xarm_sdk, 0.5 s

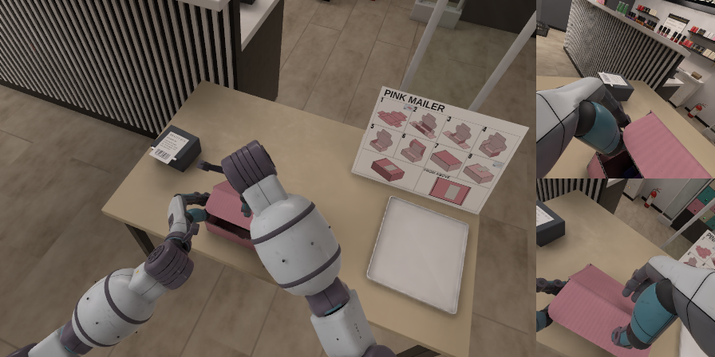R 711 -23 211, -19 0 -98, 98 2 -19, 62, tips 21 17 153, 30 99 155, 6 99 154. L 700 110 120, 79 -32 -52, -37 -93 0, 0, tips 22 -44 154, 30 -66 156, 6 -62 153. Base. Camera 290 -219 993, 52 20 -83, 40 -92 3
right.set_servo_cartesian([710.7, -22.9, 211.3, -169.0, 0.0, 91.4])
right.set_gripper_position(441)
right.move_thumb(21.2, 17.1, 153.4)
right.move_index(30.2, 99.3, 154.9)
right.move_middle(6.0, 99.3, 154.5)
left.set_servo_cartesian([700.2, 109.7, 120.4, 179.6, -58.4, -21.3])
left.set_gripper_position(0)
left.move_thumb(21.6, -43.8, 153.7)
left.move_index(30.2, -65.7, 155.8)
left.move_middle(6.4, -62.3, 153.3)
base.move(0.0, 0.0, 0.0)

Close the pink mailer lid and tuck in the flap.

right.set_servo_cartesian([701.8, -24.8, 188.1, -167.0, -0.1, 89.0])
right.set_gripper_position(443)
right.move_thumb(21.3, 16.9, 153.4)
right.move_index(30.2, 99.5, 154.9)
left.set_servo_cartesian([697.4, 104.6, 119.5, 179.6, -58.3, -25.9])
left.set_gripper_position(39)
left.move_thumb(21.8, -40.0, 153.4)
left.move_index(30.2, -68.7, 155.1)
left.move_middle(6.4, -66.2, 153.4)
